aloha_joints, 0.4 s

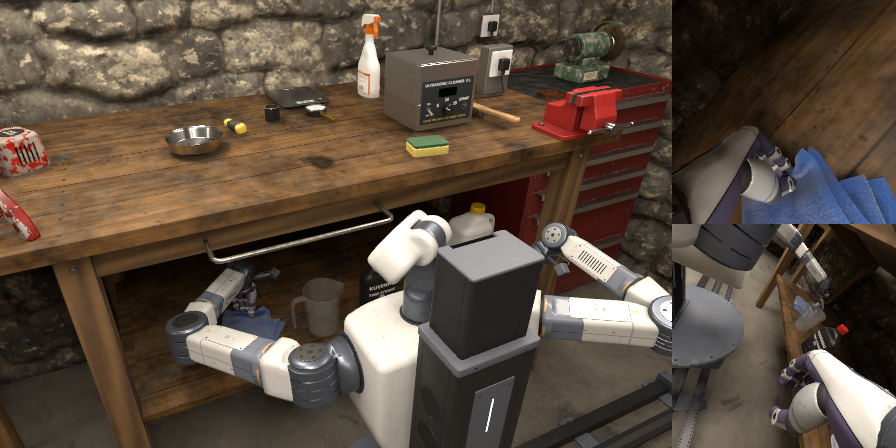R joints 81 137 -71 136 135 -76 -63, 197 -394 621, 0 -2 -100, 50 87 -1, 30, tips 15 24 125, 21 70 126, 4 69 125, -13 70 121, -28 72 109. L joints 79 39 -88 77 70 -58 29, 670 207 441, -15 3 -99, -96 24 16, 3, tips 14 -32 126, 20 -50 125, 4 -49 126, -12 -47 121, -28 -50 109. Torso joints 244. Base. Camera -574 456 1477, 79 -35 -50, -41 -91 -2
[1.374, 0.675, -1.537, 1.338, 1.218, -1.008, 0.503, 0.03, 0.014, -0.032, 0.126, 0.020, -0.050, 0.125, 0.004, -0.049, 0.126, -0.012, -0.047, 0.121, -0.028, -0.050, 0.109, 1.413, 2.385, -1.235, 2.365, 2.364, -1.325, -1.096, 0.31, 0.015, 0.024, 0.125, 0.021, 0.070, 0.126, 0.004, 0.069, 0.125, -0.013, 0.070, 0.121, -0.028, 0.072, 0.109, 0.244, 0.000, 0.000, 0.000]

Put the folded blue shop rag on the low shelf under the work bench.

[1.386, 0.682, -1.527, 1.347, 1.216, -1.011, 0.498, 0.00, 0.018, -0.060, 0.116, 0.020, -0.039, 0.121, 0.004, -0.041, 0.122, -0.012, -0.047, 0.121, -0.028, -0.050, 0.109, 1.413, 2.385, -1.234, 2.365, 2.364, -1.325, -1.096, 0.31, 0.015, 0.024, 0.125, 0.021, 0.070, 0.126, 0.004, 0.069, 0.126, -0.013, 0.069, 0.121, -0.028, 0.072, 0.109, 0.244, 0.000, 0.000, -0.001]
